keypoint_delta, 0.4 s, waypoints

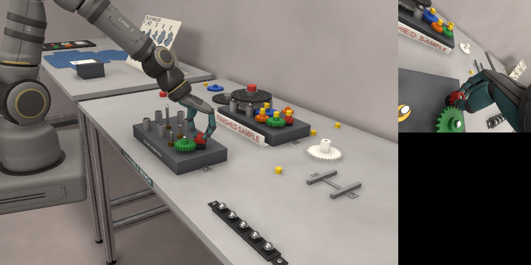R 7 376 862, 0 100 -1, 99 0 -15, 12, tips 13 24 105, 18 50 105, 3 48 105. Base. Camera 457, 0 40 92, 100 0 0

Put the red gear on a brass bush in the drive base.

R501508501512499498487499501t501512496i500494498m500497499
